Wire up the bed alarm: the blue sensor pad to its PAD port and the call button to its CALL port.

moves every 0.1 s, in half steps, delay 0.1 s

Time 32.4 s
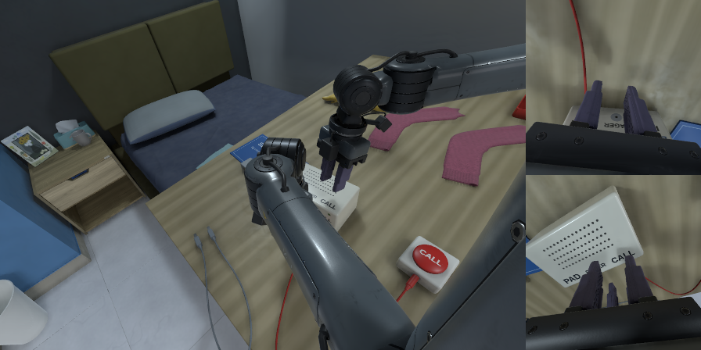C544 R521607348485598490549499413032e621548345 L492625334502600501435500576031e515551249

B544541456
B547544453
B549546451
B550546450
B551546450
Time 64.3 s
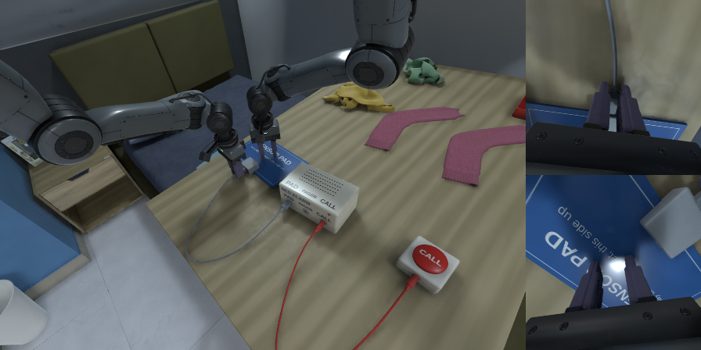C544 R483638414499600500400499492032e545547370 L453638396502600501439501580015e404545338

hold
R500498500 L500498500
R498480500 L497482495
R500458502 L490460488
R508434510 L479434482
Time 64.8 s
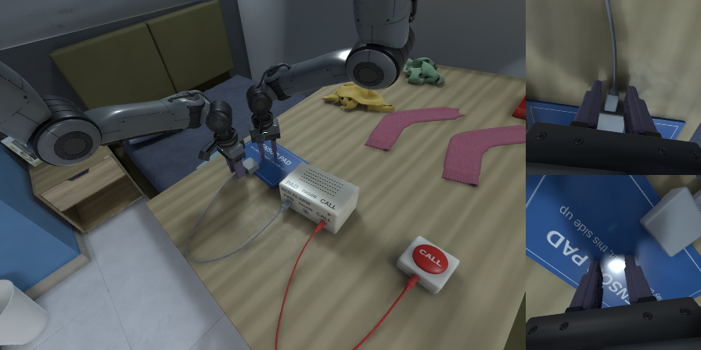C544 R483636414499600500400499492032e545547370 L453636396502600501440501580032e403545337

R521420518 L473420481
R523430519 L477434483
R520450514e446516471 L484454487
R511460514500500500500e410520438 L488462489e550510463
R512462511e381518420 L488464489e564510455
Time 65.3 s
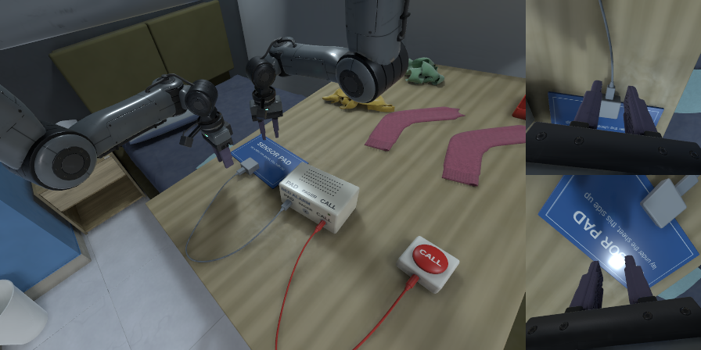C544 R487618418498600500400498492032e538550362 L448618392503600501440501580032e405549326

R516464501498500498500e384506435 L487464485e568506454
R517462505e405496455 L488464488e566502456
R513468507e434492473 L491470494e551498467
R506486501498500498500e470496488
R502496500 L500498498
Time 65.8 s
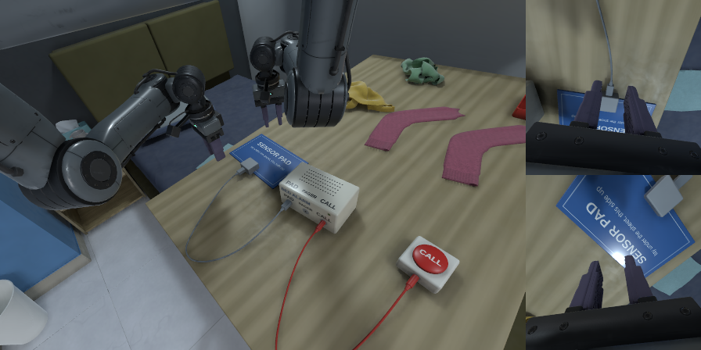C544 R491608420498600500400498492032e511551347 L444609389503600501439501580032e422551314

L500500500
hold
hold
hold
hold
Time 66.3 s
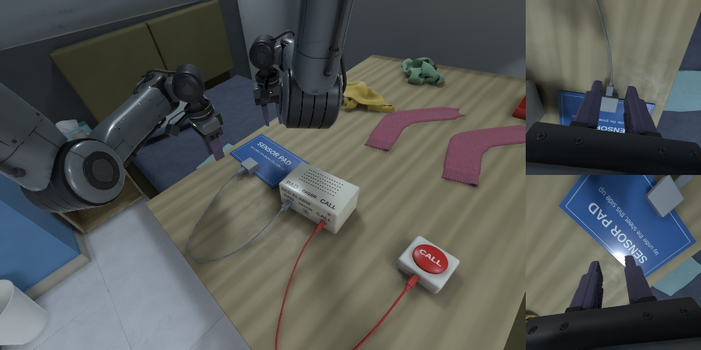C544 R491608420499600499400499492032e510551347 L444608389502600501439501580032e422551313

hold
hold
hold
hold
hold
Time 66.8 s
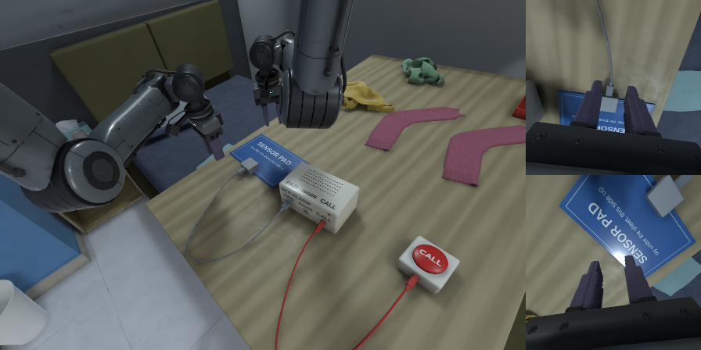C544 R491608420499600499400499492032e510551347 L444608389502600501439501580032e422551313

done
